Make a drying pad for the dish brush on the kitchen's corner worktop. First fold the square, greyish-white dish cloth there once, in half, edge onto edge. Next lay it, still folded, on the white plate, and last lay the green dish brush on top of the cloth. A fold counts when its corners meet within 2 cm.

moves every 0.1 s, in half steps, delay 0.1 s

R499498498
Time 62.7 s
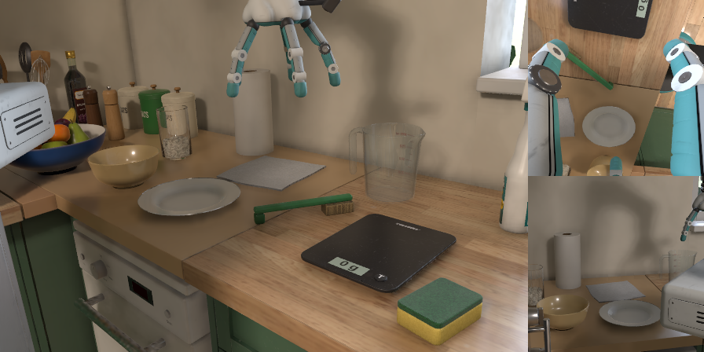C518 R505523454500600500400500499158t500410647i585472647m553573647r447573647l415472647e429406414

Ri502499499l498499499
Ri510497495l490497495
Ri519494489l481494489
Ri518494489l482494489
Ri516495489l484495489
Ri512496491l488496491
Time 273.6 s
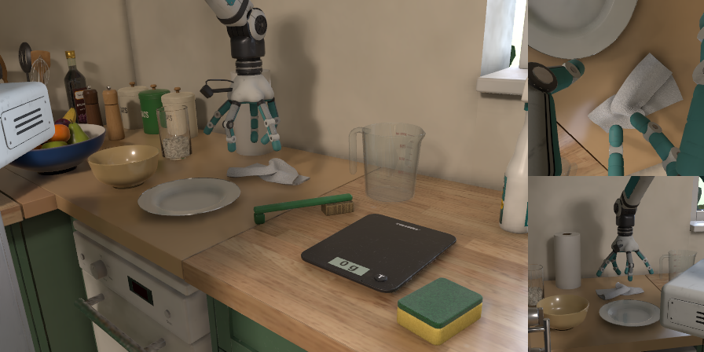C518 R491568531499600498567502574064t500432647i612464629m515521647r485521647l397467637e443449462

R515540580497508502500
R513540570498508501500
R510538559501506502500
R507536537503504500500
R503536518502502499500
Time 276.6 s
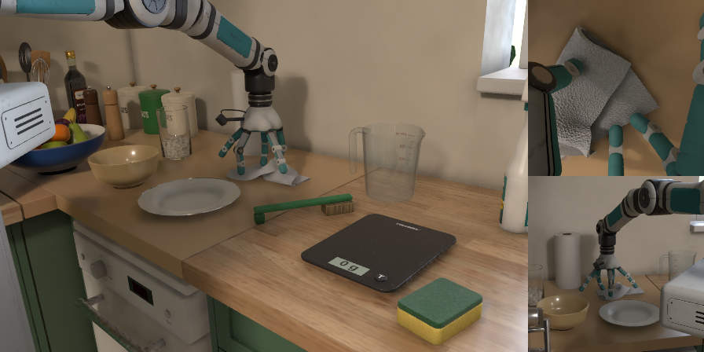C518 R494588549497600497571505570065t500431647i612464629m515521647r485521647l389464630e445487472

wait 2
R499486498
R497472495500502500500
R487464489500512500500
R478464479500522500500
R474472477498522501500
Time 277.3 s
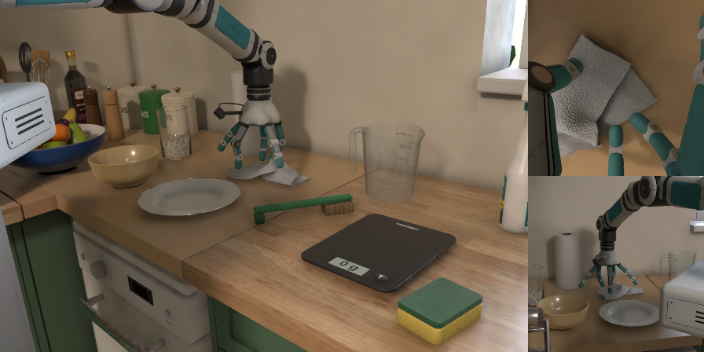C518 R492582548496600497577505564065t500431647i612464629m515521647r485521647l389464630e444476471

R479482481498518501500
R487494489500512500500
hold
hold
hold
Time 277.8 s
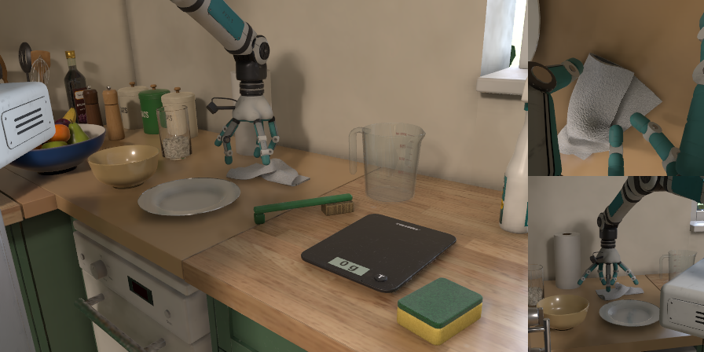C518 R489580545496600497583505556065t500431647i612464629m515521647r485521647l389464630e444470470

Rt500526500m498497500r502497500
hold
hold
hold
hold
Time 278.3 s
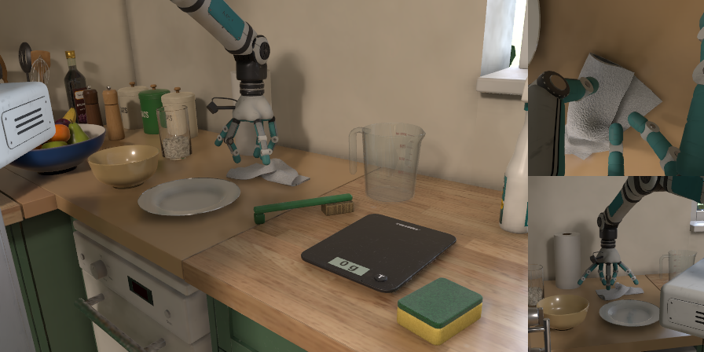C518 R489580545496600497583505556043t500457647i612464629m513518647r487519647l389464630e444470470

Rt500501500
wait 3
R500498497500490500500
R502500499500480500500
R504502499498470501500
R506504501498464501500
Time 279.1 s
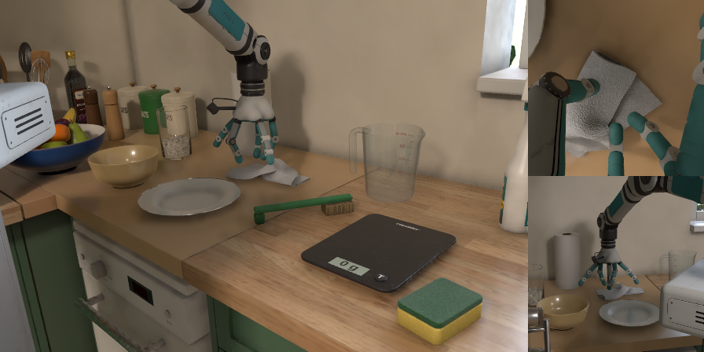C518 R490580546496600496574506567043t500457647i612464629m513518647r487519647l389464630e444472471

R506508501500466500500
R506510501500472500500
R502518499500482500500
R499522498500492500500
R498524497
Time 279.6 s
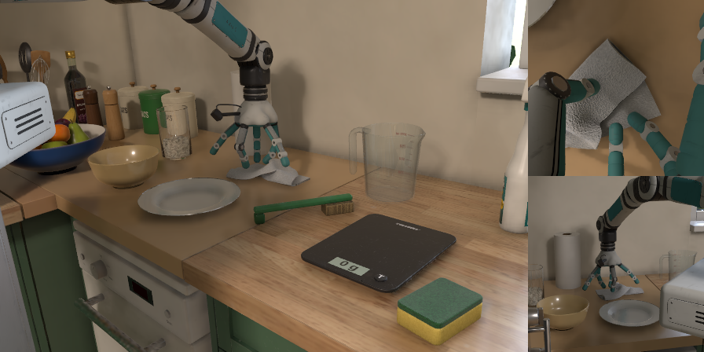C518 R491584546496600494558507581043t500457647i612464629m513518647r487519647l389464630e444477471

R499520498
hold
R499502498
hold
hold
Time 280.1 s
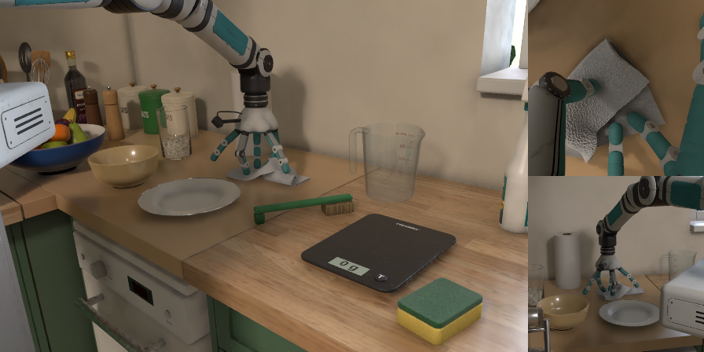C518 R491588546497600494558507581043t500457647i612464629m513518646r487518646l389464630e444481472

hold
R498500497t500511500
Rt500513503
Rt500514502
Rt500517499
Rt500517497
hold
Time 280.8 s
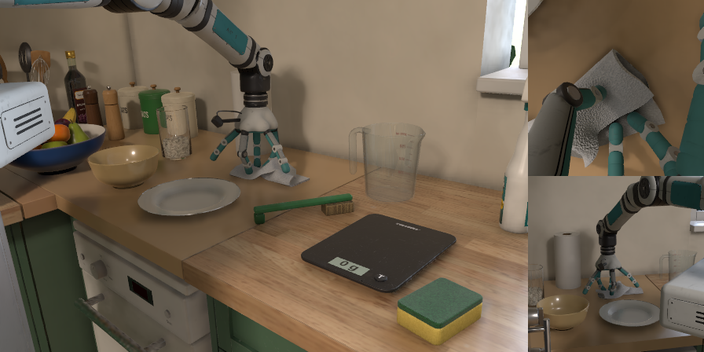C518 R491587546496600494558507581034t500471649i612464629m513518646r487518646l389464630e444480472

hold
hold
hold
R499496498
R499488498
R499484498
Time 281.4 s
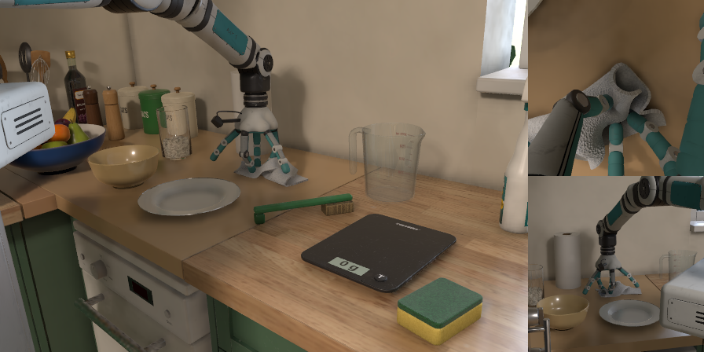C518 R491587546496600494558507581027t500482647i612464629m513518647r487519647l389464630e444480472

R499484498
R498490497
hold
hold
hold
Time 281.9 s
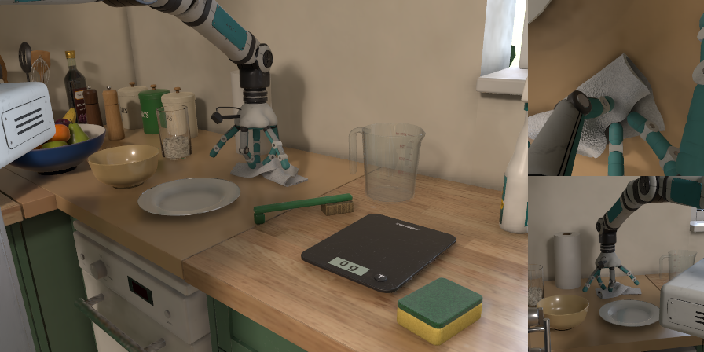C518 R491585546497600494558507581026t500483647i612464629m513518647r487519647l389464630e444478471

Rt500505500m496495500r504494500
hold
Rr503495500
Rt500501500
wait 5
Rt500489498r495507500
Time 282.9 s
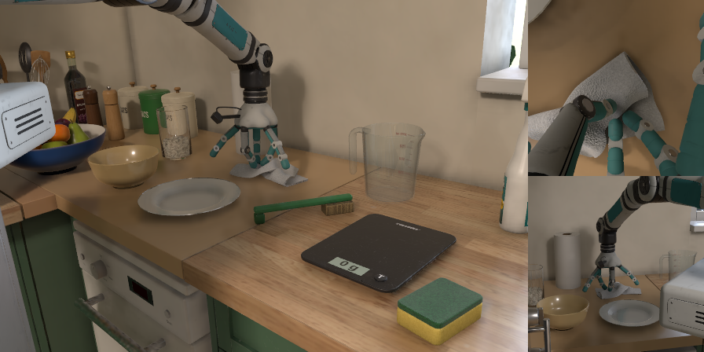C518 R491585546497600494558507581014t500488647i612464629m510513647r490513647l389464630e444478471

hold
Rt500488498r495507499
Rt500482501r496506500
Rt500480502
hold
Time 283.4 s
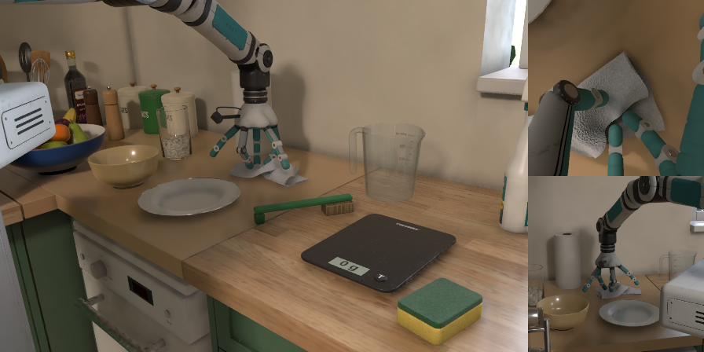C518 R491585546497600494558507581037t500465646i612464629m509513647r484522646l389464630e444478471

hold
hold
hold
R498502497508500494500
R497506495516500488500
R495504493520500486500
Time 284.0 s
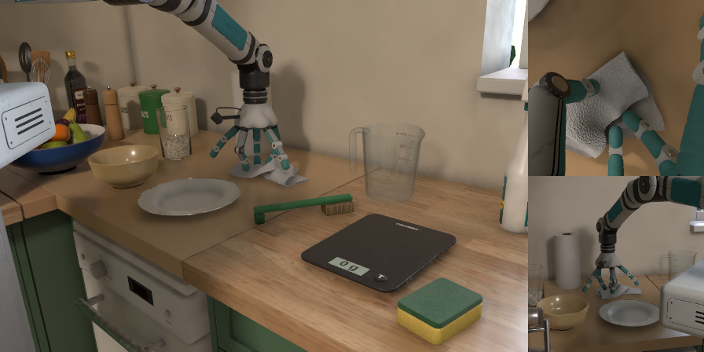C518 R491586546499600498558502581042t500457647i612464629m509513647r483523647l389464630e444472471

R495504493516500488500
R496502498510500493500
hold
R499500498
hold
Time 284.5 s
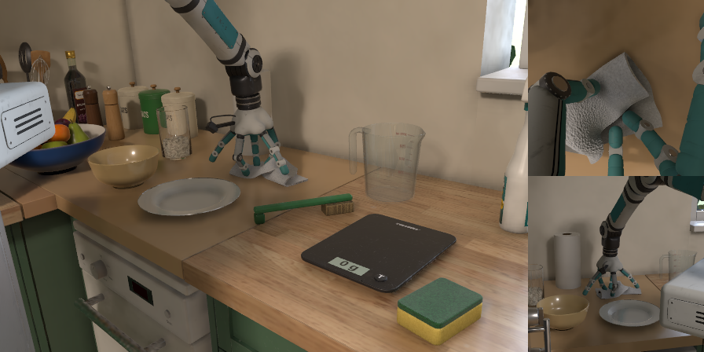C518 R491587546506600508558490581042t500458647i612464629m509513647r483523647l389464630e443466470

hold
hold
Rt500510500m499498500r506493500
Rt500516500
Rr505493500
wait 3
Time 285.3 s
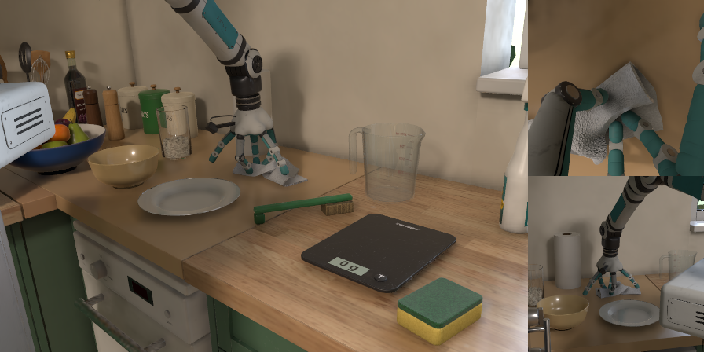C518 R491587546506600508558490581026t500472647i612464629m509512647r488516647l389464630e443466470

hold
hold
hold
Rt500509500r502498500
hold
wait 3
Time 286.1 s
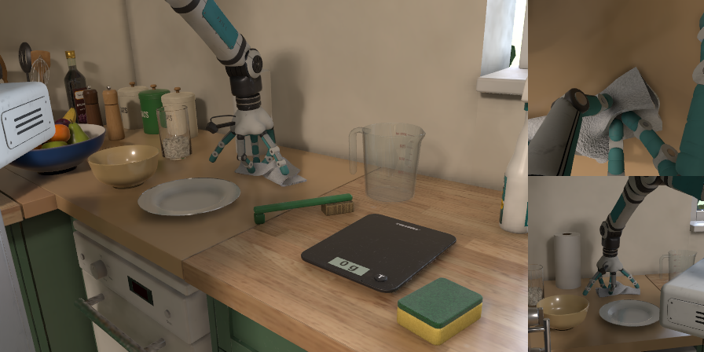C518 R491587546506600508558490581019t500480647i612464629m509512647r490514647l389464630e443466470

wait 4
R499490498
R499484498
hold
R498494497
hold
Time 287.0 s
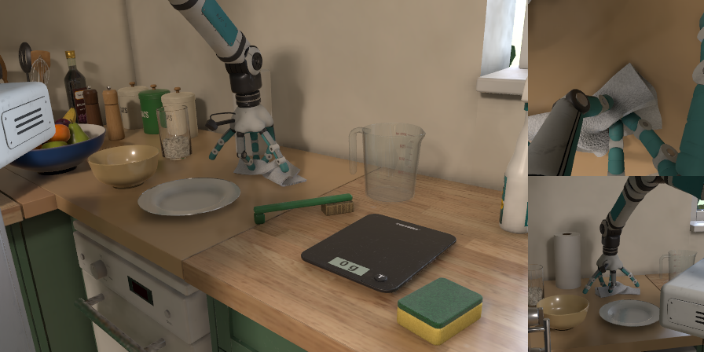C518 R491585546506600508558490581017t500481647i612464629m509512647r491514647l389464630e443464469

hold
hold
Rt500510499m494492497r505493499
Rt500512498r506492498
Rr506491497
hold
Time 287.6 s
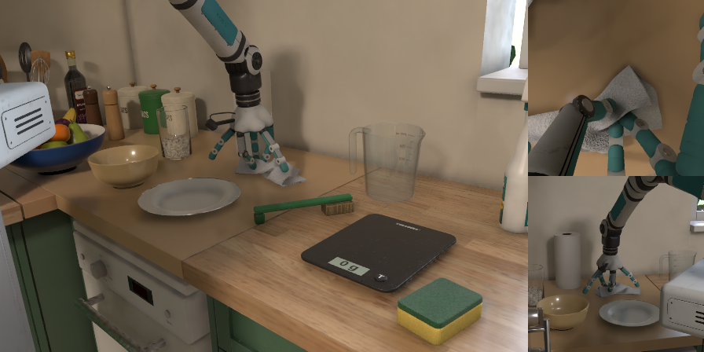C518 R490585546506600508558490581006t500488648i612464629m506508647r494509647l389464630e443464469

Rt500506498
hold
hold
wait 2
R497492500500506500500
R495484503498514501500
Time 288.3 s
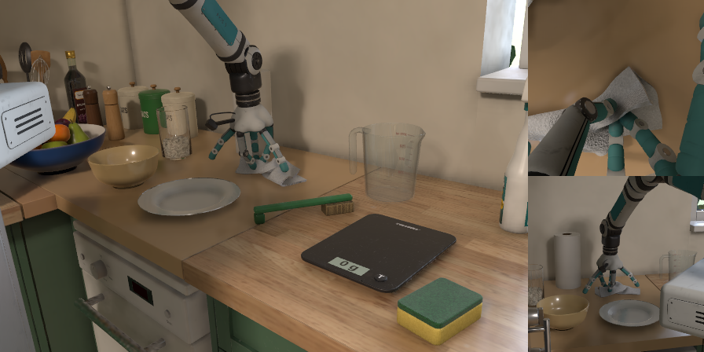C518 R490585546506600508560490580006t500488648i612464629m506509647r494509647l389464630e443464469

R493476505497522502500
R491474504496526505500
R492476503496524505500
R494482502497518502500
hold
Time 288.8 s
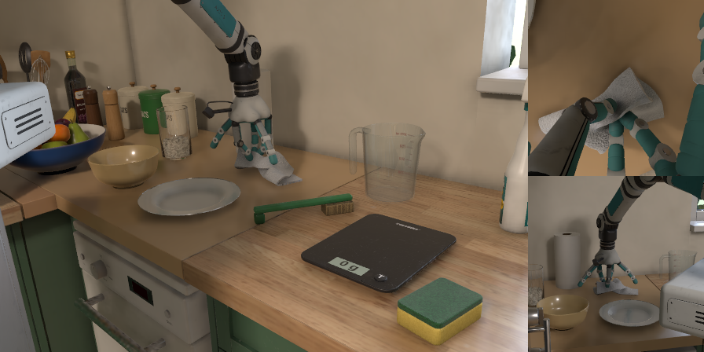C518 R489579547504600503574495567006t500488648i612464629m506508647r494509647l389464630e441464470

hold
hold
R492504496504500495500
R486510490510500490500
R480516485514500485500
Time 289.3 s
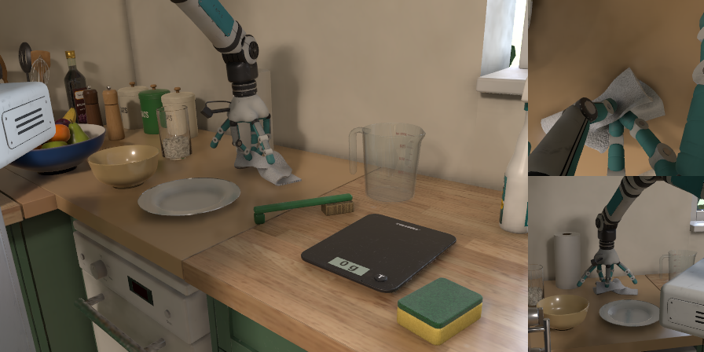C518 R488581547507600506575490566006t500488648i612464629m506508647r494509647l389464630e440460470

R477518482514500482500
R476518483514500482500
R478518486514500485500
R483516490510500490500
R490514493505500494500
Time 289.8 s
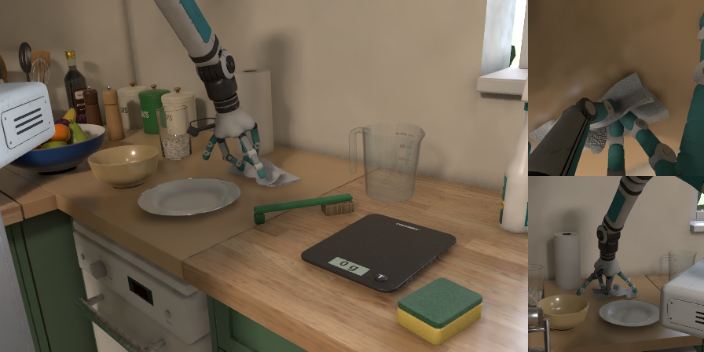C518 R483586544521596518572472563006t500489648i612464629m506509647r494509647l389464630e436453469

hold
hold
hold
R498502497
hold
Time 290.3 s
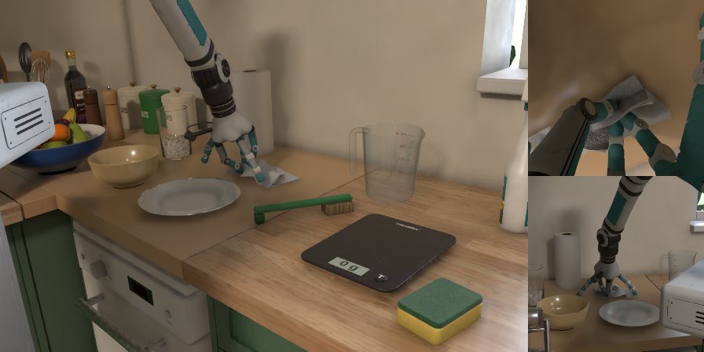C518 R482586544522596519572471563006t500489648i612464629m506509647r494509647l389464630e436453469

hold
Rt500499499m505507501r495507501
hold
Rm504505500r495506500
Rr498502499
hold
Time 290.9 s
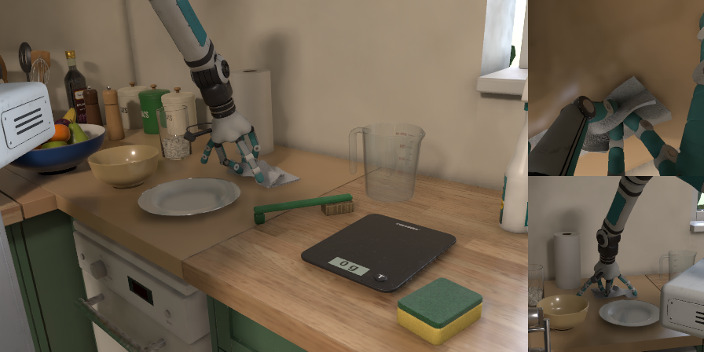C518 R482587543522596519572471563015t500489646i612464629m510514647r490515647l389464630e436453469

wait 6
R502500496
hold
hold
hold
R494498495
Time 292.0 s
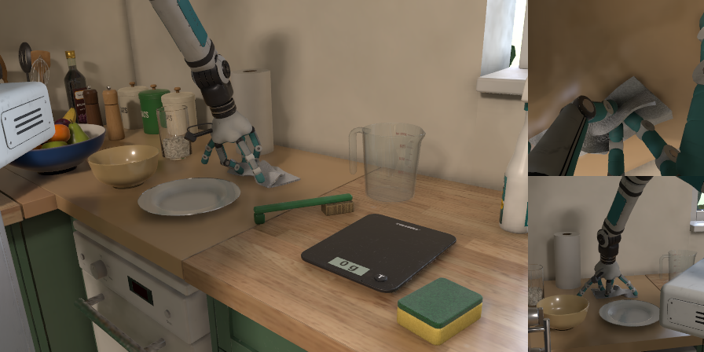C518 R482587543522596519572471563015t500489646i612464629m510515647r490515646l389464630e436453469

R487498489
R482500486
R482500486
R484498487
R486498488
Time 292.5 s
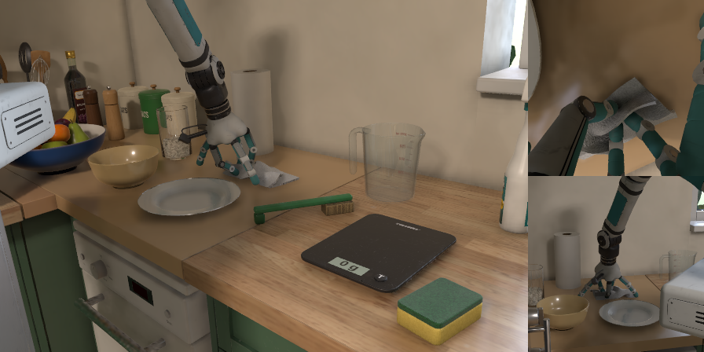C518 R479587540522596519572471563015t500489646i612464629m510515647r490515646l389464630e434450468

hold
hold
hold
Rm504505499r496505500
hold
Rm504504500
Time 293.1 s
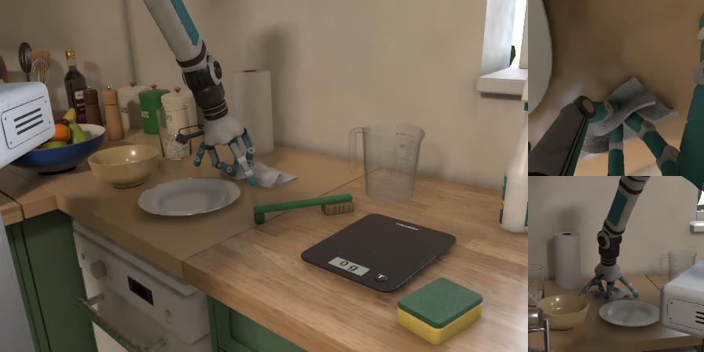C518 R478587539522596519572471563020t500489646i612464629m512517646r487518646l389464630e434449468

hold
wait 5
R499490498
R499482498
R499484498
hold
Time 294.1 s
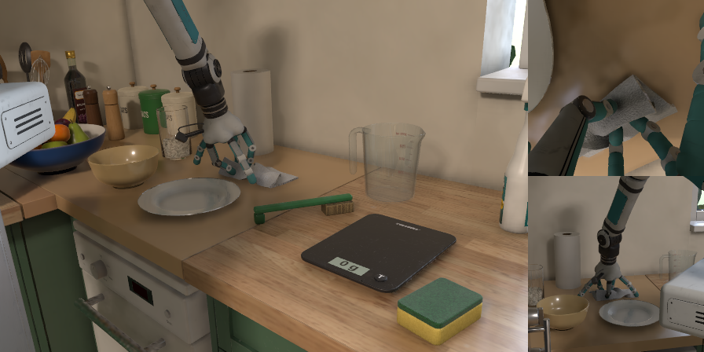C518 R478585539522596519572471563024t500488647i612464629m514519647r486520646l389464630e434448467

hold
hold
Rt500506499m495493500r505493500
hold
Rm495493500r505493500
Rm495493499r505493499
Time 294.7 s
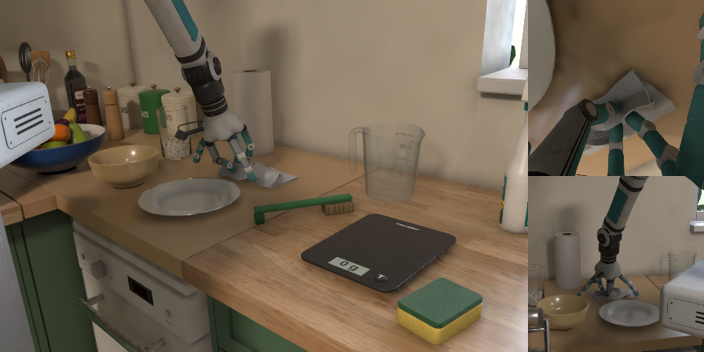C518 R478585539522596519572471563012t500493646i612464629m510514647r490514647l389464630e434448467

Rm494492498r506492498
Rm493491497r506491497
Rr506492497
hold
hold
hold
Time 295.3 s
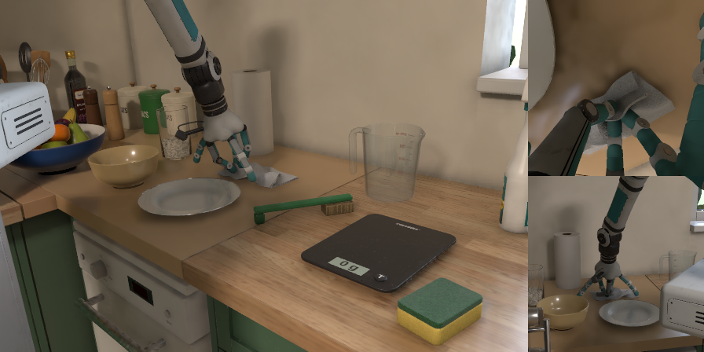C518 R478585540522596519572471563007t500490648i612464629m508509648r492508648l389464630e434448467

R492488489504506499500
R486476480509512499500
R484470477509512499500
R487472478509512499500
R492482486
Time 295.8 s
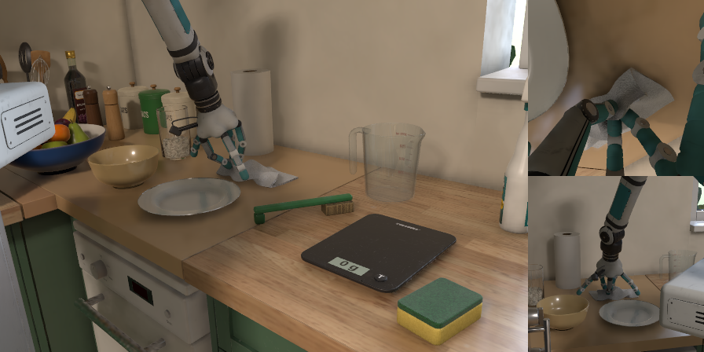C518 R475580535525594523577467555007t500490648i612464629m509509648r492508648l389464630e431441464

hold
R499500498
hold
R498498497502502499500
R497498495503504493500
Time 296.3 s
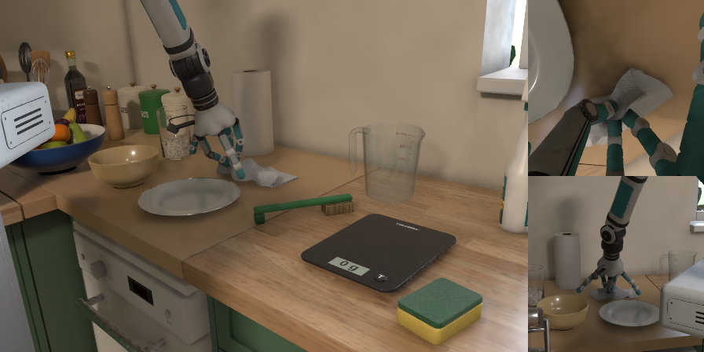C518 R475579535525594523577466553007t500490648i612464629m509509648r492508648l389464630e431440464

R494498499504504488500
R491498501506504484500
R490500500506504484500
R490498500507506485500
R492498499507506485500
